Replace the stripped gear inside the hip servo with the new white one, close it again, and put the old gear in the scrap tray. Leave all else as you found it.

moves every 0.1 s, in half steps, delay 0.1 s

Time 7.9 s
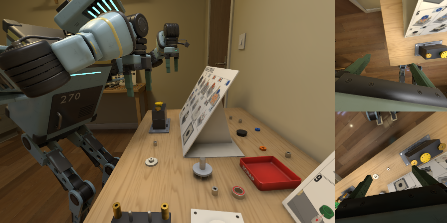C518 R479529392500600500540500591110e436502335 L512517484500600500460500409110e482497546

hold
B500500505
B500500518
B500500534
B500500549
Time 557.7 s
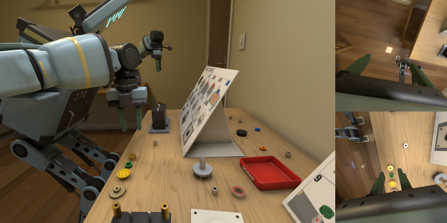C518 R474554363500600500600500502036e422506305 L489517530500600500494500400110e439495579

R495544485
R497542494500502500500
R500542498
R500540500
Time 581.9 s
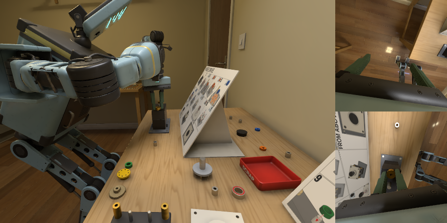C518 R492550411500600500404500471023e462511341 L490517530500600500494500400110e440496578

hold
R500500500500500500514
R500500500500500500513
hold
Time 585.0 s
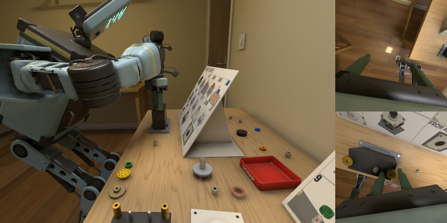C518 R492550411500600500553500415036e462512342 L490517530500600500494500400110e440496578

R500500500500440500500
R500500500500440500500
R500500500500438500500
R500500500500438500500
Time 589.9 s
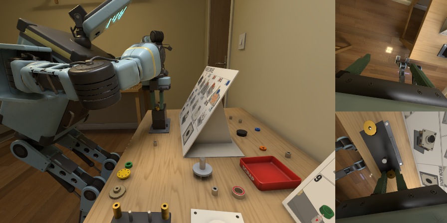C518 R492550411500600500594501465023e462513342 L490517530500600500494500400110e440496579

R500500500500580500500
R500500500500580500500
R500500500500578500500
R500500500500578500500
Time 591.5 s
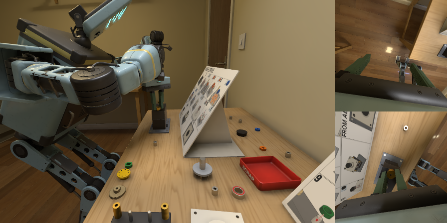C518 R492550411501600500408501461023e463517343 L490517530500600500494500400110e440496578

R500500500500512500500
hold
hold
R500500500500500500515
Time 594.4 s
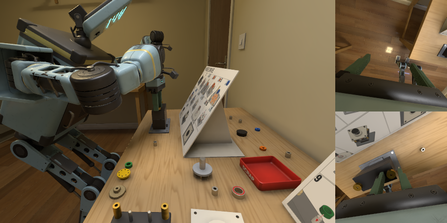C518 R492550411500600500480500402036e462516342 L490517530500600500494500400110e440496578

R500500500500438500500
R500500500500440500500
R500500500500440500500
R500500500500438500500
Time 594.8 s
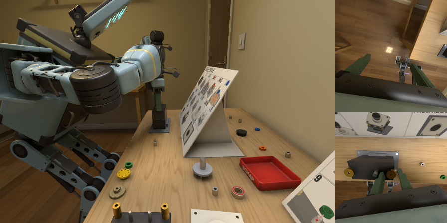C518 R492550411500600500526500403036e462516342 L490517530500600500494500400110e440496578

R500500500500438500500
R500500500500440500500
R500500500502440500500
R500500500502438500500
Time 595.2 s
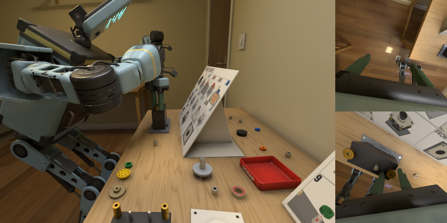C518 R492550411500600500567500425036e463516342 L490517530500600500494500400110e440496578

R500500500500438500500
R500500502500438500500
R500500502500438500500
R500500500500438500500
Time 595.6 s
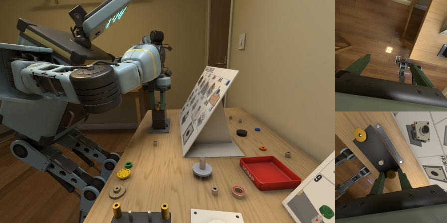C518 R492550411499600501593501464036e462515342 L490517530500600500494500400110e440496578

R500500500500440500500
R500500500500440500500
R500500500500438500500
R500500500500446500500
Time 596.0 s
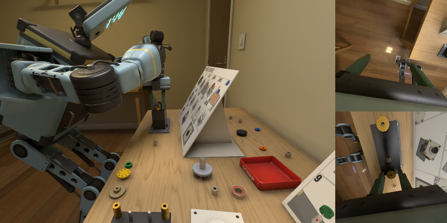C518 R492550411499600500600501509036e463515343 L490517530500600500494500400110e440496578

R500500500500470500500
hold
R500500498
R500500498500500500500
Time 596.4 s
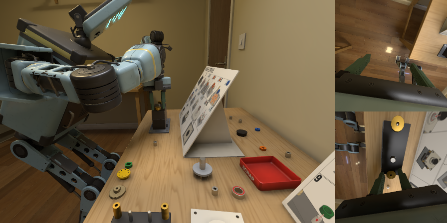C518 R492550411499600500596501528036e463515343 L490517530500600500494500400110e440496578

hold
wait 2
R500500500500500500495
hold
R500500500500500500495
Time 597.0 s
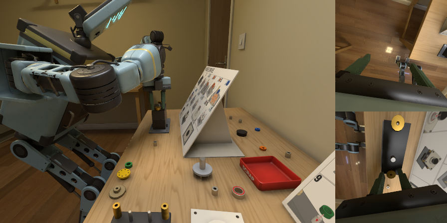C518 R492550411499600500596501528034e463515342 L490517530500600500494500400110e440496579

R500500500500500500495
R500500500500500500495
R500500500500500500495
R498500500500500500495
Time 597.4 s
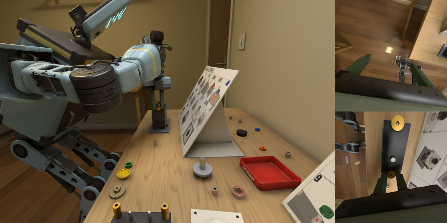C518 R492550411499600500596501528024e463515342 L490517530500600500494500400110e440496579

hold
hold
R500500500
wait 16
R500500500500510500500
R500500500500540500500
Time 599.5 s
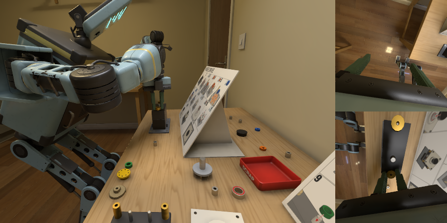C518 R492550411499600500596501528023e463515342 L490517530500600500494500400110e440496578

R500500500500568500500
R500500500500578500500
R500500500500578500500
R500500500500578500500
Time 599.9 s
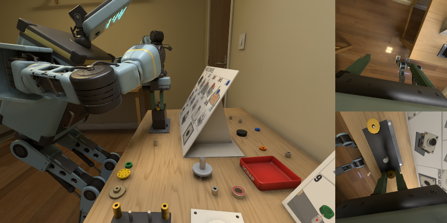C518 R492550411500600501598501479023e462516342 L490517530500600500494500400110e440496578

R500500500500580500500
R500500500500580500500
R500500500500580500500
R500500500500580500500
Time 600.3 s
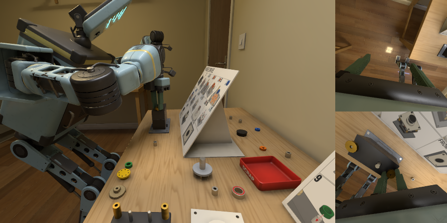C518 R492550411500600501569501428023e462517343 L490517530500600500494500400110e440496578

R500500500500578500500
R500500500500578500500
R500500500500580500500
R500500500500580500500
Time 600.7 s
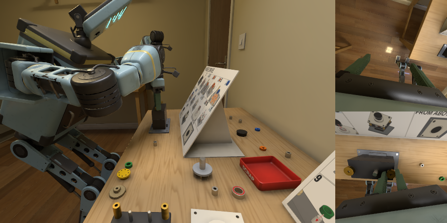C518 R492550411500600501517501401023e462518343 L490517530500600500494500400110e440496579

R500500500500580500500
R500500500500580500500
R500500500500580500500
R500500500500578500500
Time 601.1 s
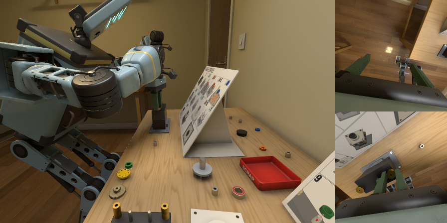C518 R492550411501600500458501409023e462519343 L490517530500600500494500400110e440496578

R500500500500578500500
R500500500500580500500
R500500500500580500500
R500500500500570500500
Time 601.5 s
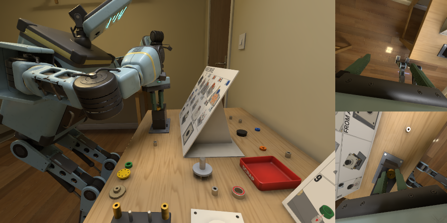C518 R492550411501600500414501449023e463520344 L490517530500600500494500400110e440496579

R500500500500540500500
hold
hold
R500500500500500500514
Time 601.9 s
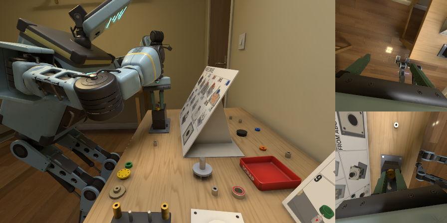C518 R492550411501600500404501472023e463520344 L490517530500600500494500400110e440496578

R500500500500500500513
hold
hold
hold
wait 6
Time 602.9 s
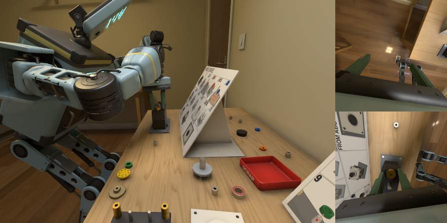C518 R492550411501600500404501472036e463520344 L490517530500600500494500400110e440496578

R500500500500492500500
R500500500500470500500
R500500500500448500500
R500500500500440500500
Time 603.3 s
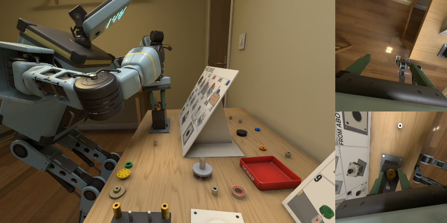C518 R492550411501600500409501458036e463520344 L490517530500600500494500400110e440496579

R500500500500438500500
R500500500500438500500
R500500500500438500500
R500500500500440500500
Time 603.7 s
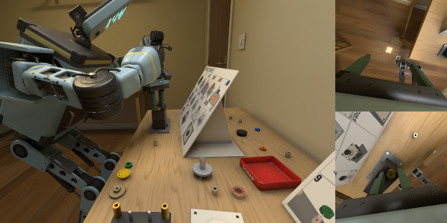C518 R492550411501600500438500421036e463520344 L490517530500600500494500400110e440496578

R500500500500440500500
R500500500500438500500
R500500500500438500500
R502500500500438500500
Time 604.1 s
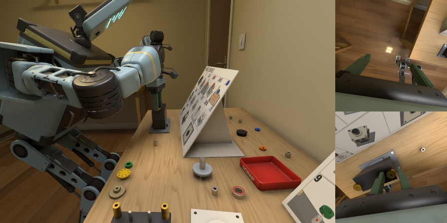C518 R492550411501600500480500402036e463519343 L490517530500600500494500400110e440496578

R502500500500438500500
R500500500500440500500
R498500500500440500500
R498500500500438500500
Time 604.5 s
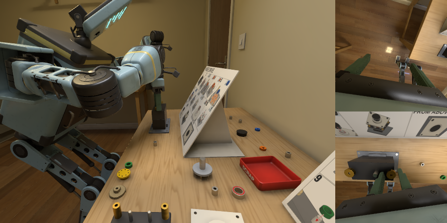C518 R492550411500600500532500405036e462518343 L490517530500600500494500400110e440496578

R500500500500438500500
R500500498500440500500
R500500498500440500500
R500500500500438500500
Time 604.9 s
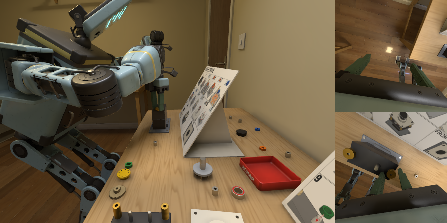C518 R492551411500600500566500425036e462518343 L490517530500600500494500400110e440496579

R502500502500438500500
R502500502500438500500
R500500500500438500500
R498500500500440500500
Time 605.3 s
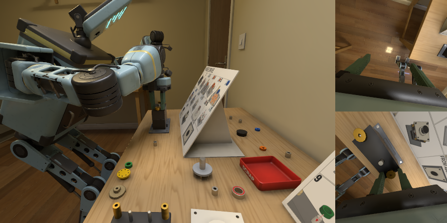C518 R493551411500600500593500464036e463517343 L490517530500600500494500400110e440496579

R498500500500440500500
R500500500500438500500
R500500498500438500500
R500500498500446502500
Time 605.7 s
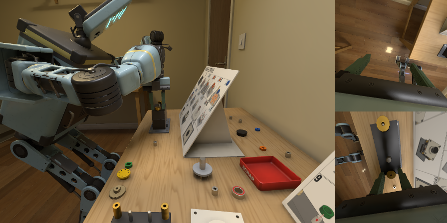C518 R492550411500600500600500509036e463517343 L490517530500600500494500400110e440496578

R500500500500470502500
hold
hold
hold
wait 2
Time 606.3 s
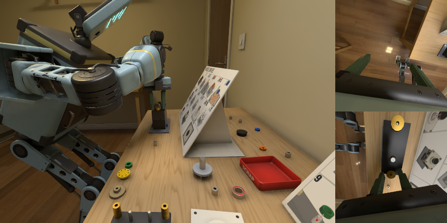C518 R492550411499600500596501528036e463517343 L490517530500600500494500400110e440496579

hold
R500500500500500500495
hold
R500500500500500500495
hold
R500500500500500500495
